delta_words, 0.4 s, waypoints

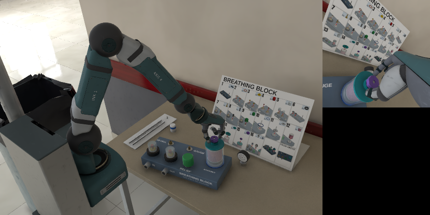R 115 818 1009, 1 100 0, 95 -1 31, 22, tips 13 22 125, 17 72 125, 7 44 70. Base. Camera 996, -6 54 84, 99 12 0

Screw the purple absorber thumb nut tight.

R up 1 near 1 close 18t486514500i514487500m500500500 B500500500
